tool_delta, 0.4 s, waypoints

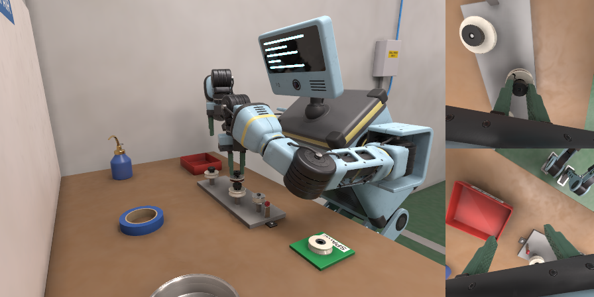R -6 210 1024, 0 100 0, 94 0 -35, 80. L 38 291 811, 0 100 0, 99 0 13, 24. Base. Camera 1223, -1 26 97, 100 3 0

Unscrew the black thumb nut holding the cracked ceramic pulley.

R500499500500500500500 L500500500500500496495 B500500500
